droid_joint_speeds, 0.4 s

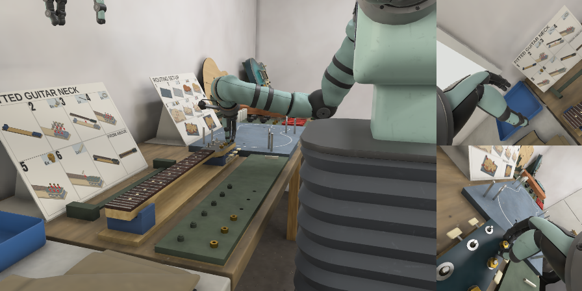R joints 20 25 -14 93 48 -144 151, 440 -364 58, 0 0 -100, 7 -100 0, 20, tips 13 24 104, 19 57 105, 5 56 105. L joints 77 75 -53 110 101 -95 82, 501 254 389, 0 0 -100, -100 0 0, 70, tips 12 2 105, 18 -80 105, 3 -81 105. Torso joints 385. Base. Camera 77 774 329, 32 -92 -24, -94 -33 0

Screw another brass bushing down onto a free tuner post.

[-0.11, 0.59, -0.43, 0.34, -0.03, 0.90, -0.85, 0.74, 0.000, 0.000, 0.000, 0.000, 0.000, 0.000, 0.000, 0.000, 0.000, 0.00, 0.00, 0.00, 0.00, 0.00, 0.00, 0.00, 0.13, 0.000, 0.000, 0.000, 0.000, 0.000, 0.000, 0.000, 0.000, 0.000, 0.000, 0.000, 0.000, 0.000]
